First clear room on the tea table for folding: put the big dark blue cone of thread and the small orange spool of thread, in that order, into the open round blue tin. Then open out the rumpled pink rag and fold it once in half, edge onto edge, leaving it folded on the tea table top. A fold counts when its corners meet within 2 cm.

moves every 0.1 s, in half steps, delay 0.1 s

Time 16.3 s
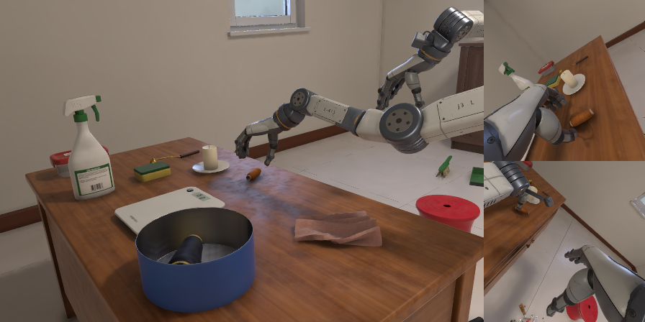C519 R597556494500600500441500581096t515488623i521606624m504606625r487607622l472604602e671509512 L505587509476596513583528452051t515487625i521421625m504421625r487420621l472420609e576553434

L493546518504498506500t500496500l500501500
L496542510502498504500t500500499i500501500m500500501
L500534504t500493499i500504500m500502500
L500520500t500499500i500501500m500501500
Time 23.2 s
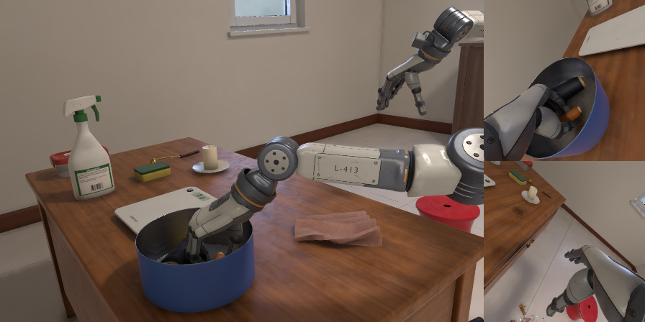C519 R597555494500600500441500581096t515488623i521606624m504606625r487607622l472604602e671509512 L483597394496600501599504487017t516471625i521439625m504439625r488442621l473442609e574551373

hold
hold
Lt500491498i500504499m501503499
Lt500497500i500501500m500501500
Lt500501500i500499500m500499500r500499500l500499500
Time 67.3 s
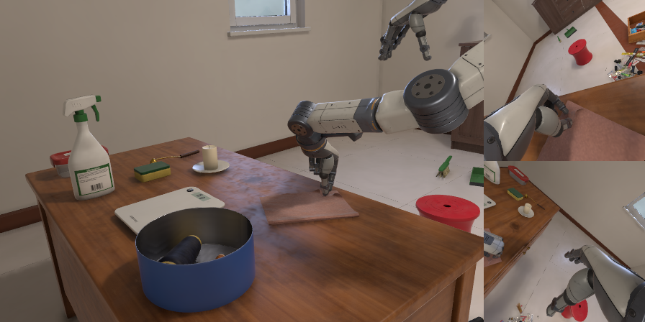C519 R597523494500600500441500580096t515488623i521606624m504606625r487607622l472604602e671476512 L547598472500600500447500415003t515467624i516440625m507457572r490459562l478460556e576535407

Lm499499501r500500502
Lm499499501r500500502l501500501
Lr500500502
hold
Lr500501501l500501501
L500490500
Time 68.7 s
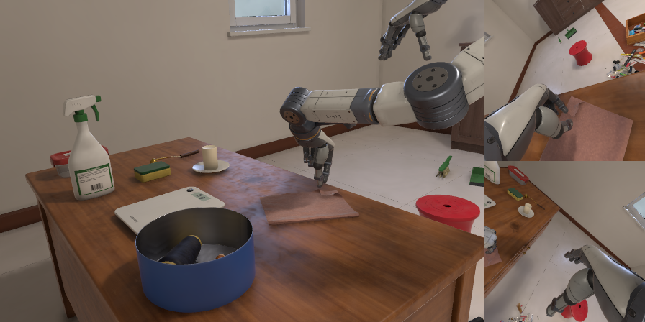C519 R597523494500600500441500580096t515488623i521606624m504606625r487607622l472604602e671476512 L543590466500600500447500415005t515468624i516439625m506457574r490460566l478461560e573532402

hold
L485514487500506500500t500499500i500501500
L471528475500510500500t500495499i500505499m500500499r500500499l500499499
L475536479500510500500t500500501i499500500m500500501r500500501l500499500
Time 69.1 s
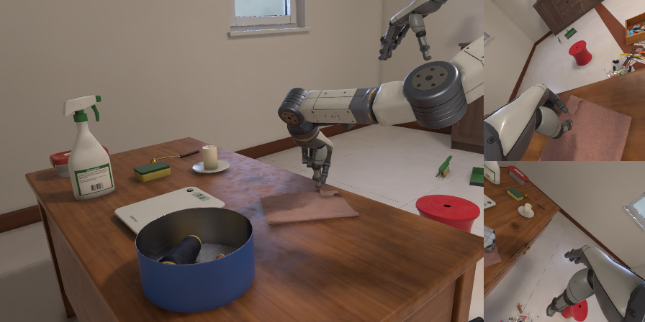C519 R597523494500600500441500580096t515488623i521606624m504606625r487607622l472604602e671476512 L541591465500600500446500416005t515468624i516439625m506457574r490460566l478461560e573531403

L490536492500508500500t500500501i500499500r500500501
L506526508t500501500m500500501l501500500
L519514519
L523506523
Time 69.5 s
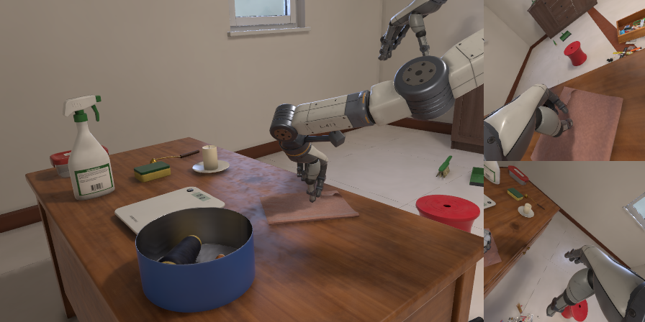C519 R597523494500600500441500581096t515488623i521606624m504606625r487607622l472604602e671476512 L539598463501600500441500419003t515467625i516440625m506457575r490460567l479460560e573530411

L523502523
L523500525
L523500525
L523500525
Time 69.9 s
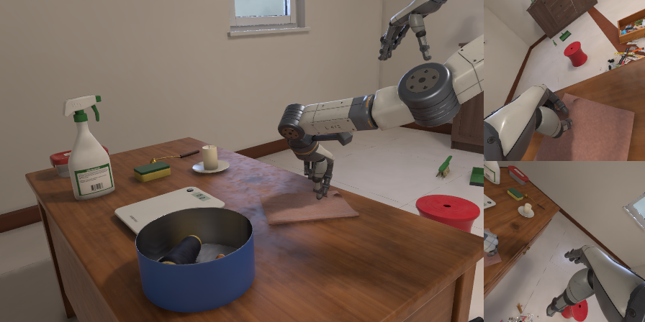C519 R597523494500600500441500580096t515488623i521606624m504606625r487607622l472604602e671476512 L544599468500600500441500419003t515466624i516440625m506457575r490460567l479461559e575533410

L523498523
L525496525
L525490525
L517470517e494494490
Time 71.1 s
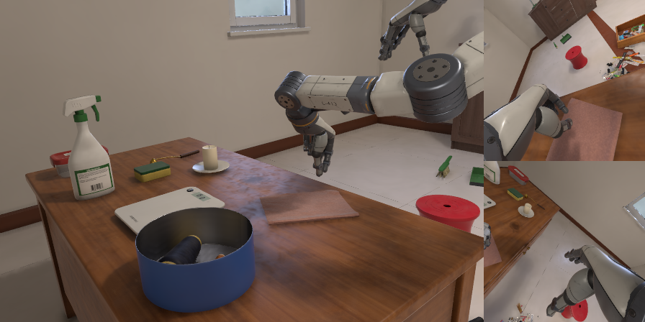C519 R597523494500600500441500580096t515488623i521606624m504606625r487607622l472604602e671476512 L541581461500600500441500419003t515466624i516440625m506457575r490460567l479461559e571528399

hold
hold
L500500500
L500498498500498500500t500507500i499493500
L504484494500486500500t500519500i499481500
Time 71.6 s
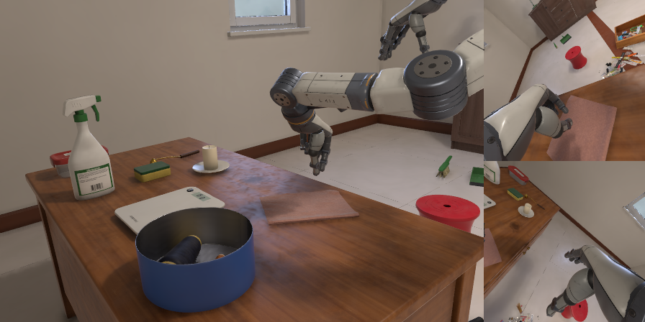C519 R597523494500600500441500580096t515488623i521606624m504606625r487607622l472604602e671476512 L540580458500600500441500419003t515466624i516440625m506457575r490460567l479461559e571527398

L510468488500472500500t500528500i499472500
L511458484500466500500t500522500
L513454483500464500500
L513456483500464500500
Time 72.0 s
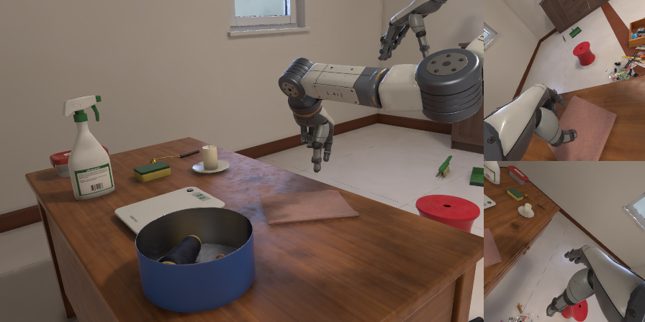C519 R597523494500600500441500580096t515488623i521606624m504606625r487607622l472604602e671476512 L541574456500600500456500410042t515492624i515414625m506457575r490460567l479461559e571526388

L513456483500464500500e505456436
L513456483500464498500
L513456483500466498500
L513458483502466500500
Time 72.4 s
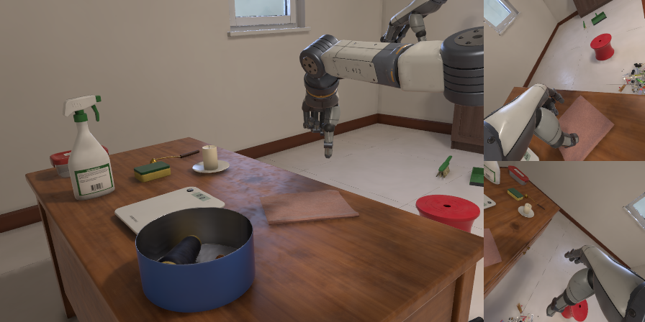C519 R597523494500600500441500580096t515488623i521606624m504606625r487607622l472604602e671476512 L544565452500600499481499402047t515496624i515411625m506457575r490460567l479461559e573517374

L512466488502472500500e507440464
L508480496500484498500e503468484
Le500494498
L500500500500500500500
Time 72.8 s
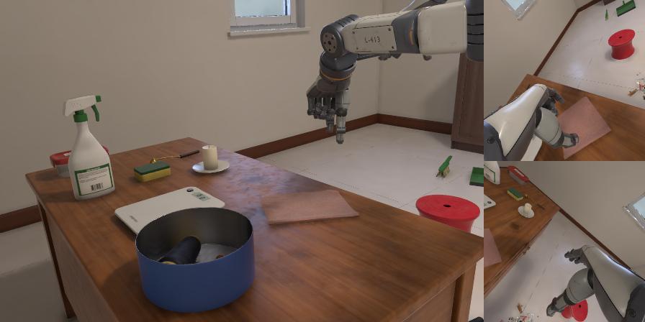C519 R597523494500600500441500580096t515488623i521606624m504606625r487607622l472604602e671476512 L546557450500600500502500400047t515496624i515411625m506457575r490460567l479461559e574505366

hold
hold
hold
hold
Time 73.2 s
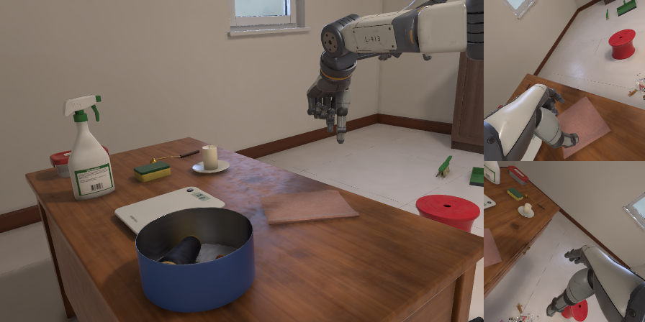C519 R597523494500600500441500581096t515488623i521606624m504606625r487607622l472604602e671476512 L546557450500600500502500400047t515496624i515411625m506457575r490460567l479461559e574505366

hold
hold
hold
hold
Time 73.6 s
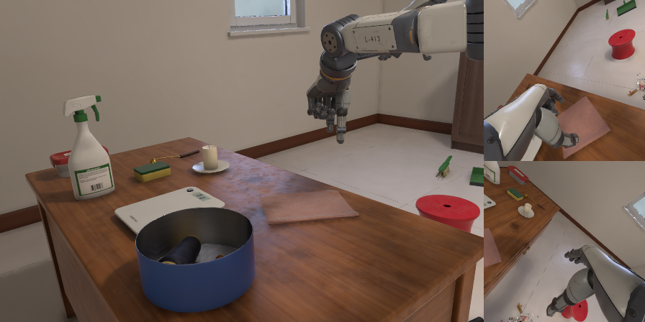C519 R597523494500600500441500580096t515488623i521606624m504606625r487607622l472604602e671476512 L546557450500600500502500400047t515496624i515411625m506457575r490460567l479461559e574505366

hold
hold
hold
hold
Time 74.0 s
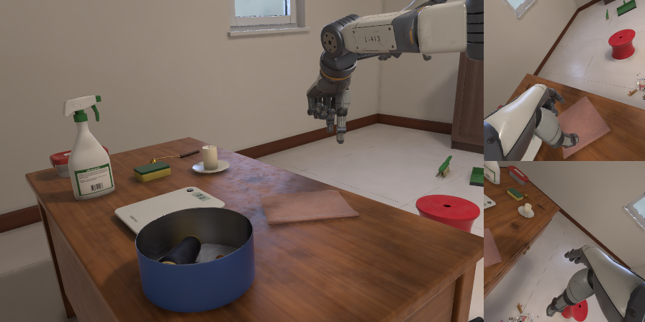C519 R597523494500600500441500580096t515488623i521606624m504606625r487607622l472604602e671476512 L546557450500600500502500400047t515496624i515411625m506457575r490460567l479461559e574505366

done
